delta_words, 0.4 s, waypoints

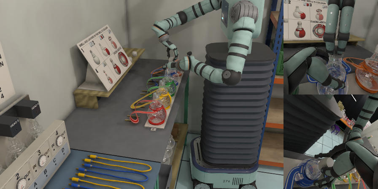R 159 613 1625, 0 100 0, 70 0 -72, 27, tips 13 19 104, 20 58 105, 5 60 106. L 157 679 1620, 7 64 77, 98 9 -17, 68, tips 13 1 104, 20 -79 106, 6 -80 105. Base. Camera 1596, -2 47 88, 100 5 0

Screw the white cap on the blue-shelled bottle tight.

R right 1 away 2 tipaway 0 close 15t502520495i499491498m500489497 L away 1 tipaway 0t500500500i500499500m500499500 B500500500
